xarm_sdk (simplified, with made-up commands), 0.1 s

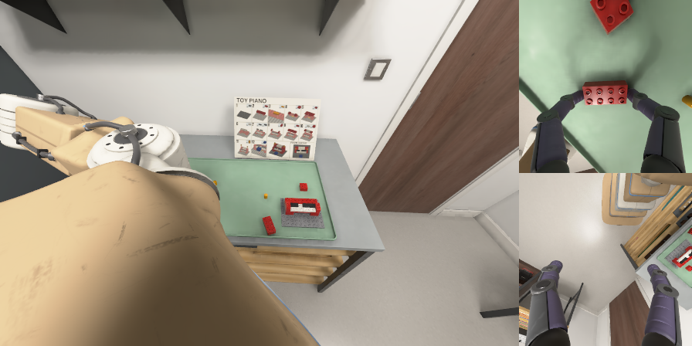R 282 -200 420, 0 0 -100, 0 100 0, 126, tips 0 -74 146, 0 74 147. L 33 557 24, 0 0 -100, 84 54 0, 62, tips 0 39 146, 0 -39 147. Base. Head 58 46. Camera 58 70 613, 37 59 -72, 84 -54 0
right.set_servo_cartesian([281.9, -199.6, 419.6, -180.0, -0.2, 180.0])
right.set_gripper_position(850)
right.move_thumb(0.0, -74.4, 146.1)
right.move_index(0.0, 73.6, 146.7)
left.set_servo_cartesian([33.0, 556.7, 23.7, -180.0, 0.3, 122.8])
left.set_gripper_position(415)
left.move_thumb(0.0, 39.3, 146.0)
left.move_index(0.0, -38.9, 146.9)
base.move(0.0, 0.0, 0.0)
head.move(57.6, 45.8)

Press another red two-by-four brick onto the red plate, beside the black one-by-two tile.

right.set_servo_cartesian([282.1, -199.6, 419.5, -180.0, -0.2, 180.0])
left.set_servo_cartesian([33.3, 556.8, 26.7, -180.0, 0.3, 122.8])
left.set_gripper_position(300)
left.move_thumb(0.0, 31.1, 145.1)
left.move_index(0.0, -26.2, 144.8)
